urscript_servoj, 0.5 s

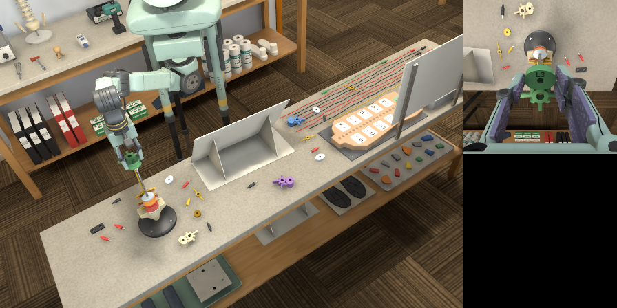R joints 48 117 -75 60 -72 115 -10, 781 -134 1121, 0 0 -100, 49 -87 0, 45. Torso joints 617. Base. Camera 1714 262 2039, -70 -5 -71, 4 99 -11
servoj([0.8298, 2.0373, -1.3152, 1.0429, -1.2621, 2.0008, -0.1712])
rq_move(160)
set_torso([0.617])
set_base([0.000, 0.000, 0.0000])

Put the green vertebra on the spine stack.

servoj([0.8457, 2.0226, -1.3155, 1.0794, -1.2642, 1.9830, -0.1561])
rq_move(167)
set_base([0.000, 0.000, 0.0001])
